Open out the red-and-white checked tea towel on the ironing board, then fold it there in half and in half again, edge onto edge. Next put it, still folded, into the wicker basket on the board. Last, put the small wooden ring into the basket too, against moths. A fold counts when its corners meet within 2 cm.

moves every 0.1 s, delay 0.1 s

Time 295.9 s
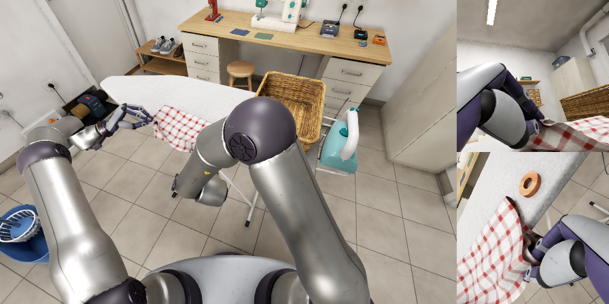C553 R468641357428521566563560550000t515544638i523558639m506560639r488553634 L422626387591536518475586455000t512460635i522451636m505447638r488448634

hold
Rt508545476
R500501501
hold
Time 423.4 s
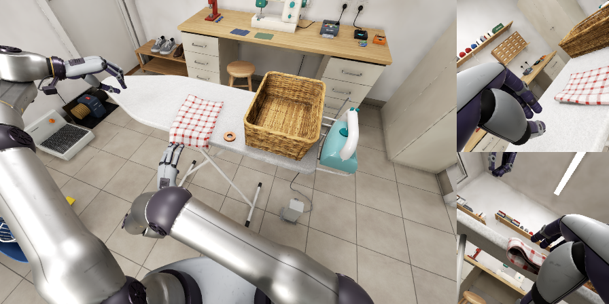C553 R447653356516538591506407537106t517490636i529618636m505619637r482619633 L401600398534589530425545453012t517463637i524434638m506434638r487433634

Rt504530503i501510495m500518494r498517493
Rt505537501i501510494m500514494r498515491
Rt504532499i501513492m500510497r499512493
Rt502519498i502514491m500507498r499509495
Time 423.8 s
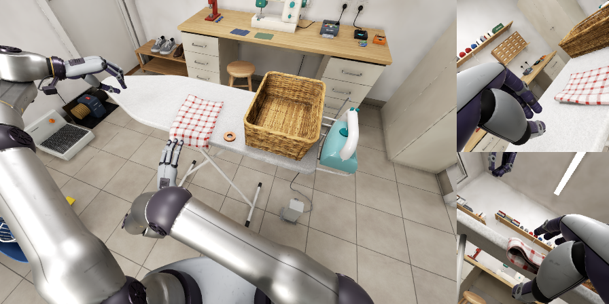C553 R447653356516538591506407537092t522529639i531634628m505640630r480641622 L401600398534589530425545453012t517463637i524434638m506434638r487433634

Ri501512491m500506498r499505497
Rt500504499m500506498r500503498
Rt500502499m500505498
Rt500500499m500505498r500501499
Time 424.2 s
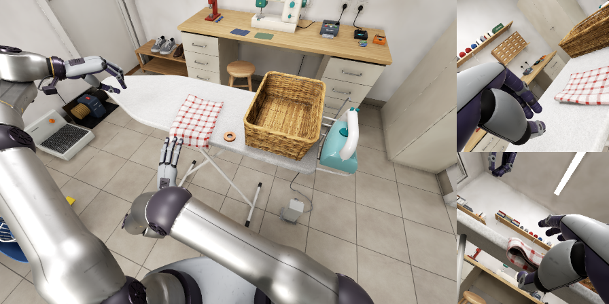C553 R447653356516538591506407537093t523538637i532646619m506648628r479647619 L401600398534589530425545453012t517463637i524434638m506434638r487433634

Rt500498500m500505498
Rm500505497
Rm500503498
R500500501t501498501
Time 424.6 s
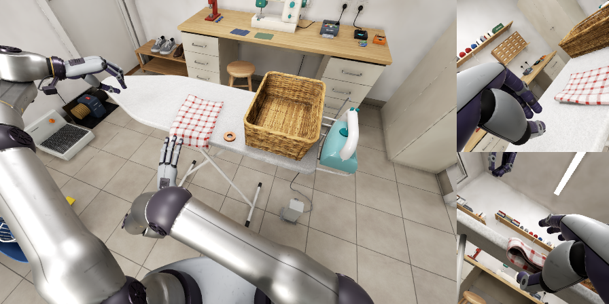C553 R447653356516538591506407537098t523536637i532646619m506654625r479647618 L401600398534589530425545453012t517463637i524434638m506434638r487433634

R502500509t503497501
R504500517t503496501
R506500522t503495501
R506500523t502494502
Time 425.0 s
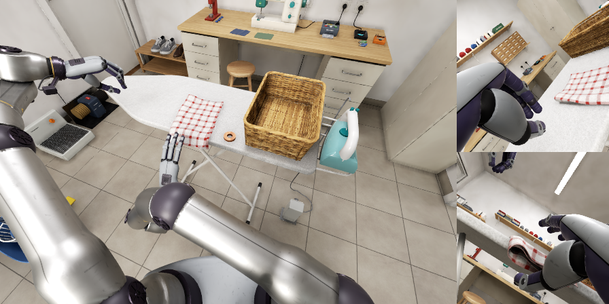C553 R448653362516538591506407537103t526531638i532646619m505654625r479647618 L401600398534589530425545453012t517463637i524434638m506434638r487433634

R506500524t501492502
R506500524t499491502
R506500523t495492501
R506501523t494495500
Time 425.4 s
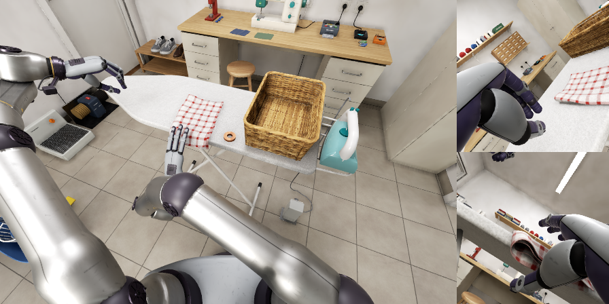C553 R451653373516538591506407537106t525521641i532646619m505654625r479647618 L401600398534589530425545453012t517463637i524434638m505434638r487433634

R506501522t496498500
R505500519
R503500511
hold
